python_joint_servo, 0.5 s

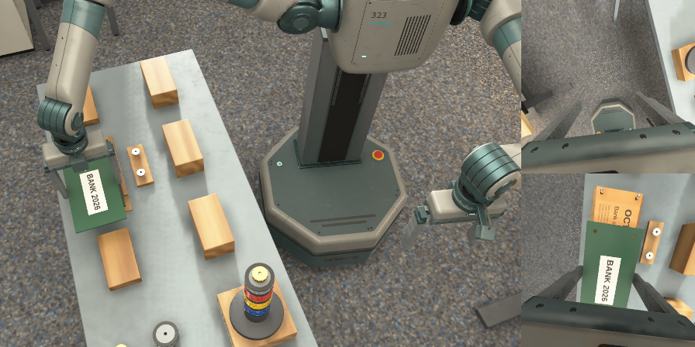R joints -7 121 -41 90 132 -49 -40, 356 -763 902, 1 0 -100, -23 97 0, 116. L joints 85 6 -62 79 79 -115 70, 639 -27 1026, 0 0 -100, 0 -100 0, 128. Torso joints 654. Base. Camera 1058 -482 1986, -54 10 -84, 12 99 4
right.servo_j([-0.119, 2.106, -0.714, 1.566, 2.310, -0.859, -0.695])
right.gripper.move(0.116)
left.servo_j([1.486, 0.097, -1.088, 1.378, 1.381, -2.016, 1.217])
left.gripper.move(0.128)
torso.move(0.654)
base.move(0.000, 0.000, 0.000)

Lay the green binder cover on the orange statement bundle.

right.servo_j([0.081, 2.126, -1.009, 1.629, 2.325, -0.791, -0.823])
right.gripper.move(0.106)
left.servo_j([1.485, 0.097, -1.089, 1.376, 1.379, -2.014, 1.215])
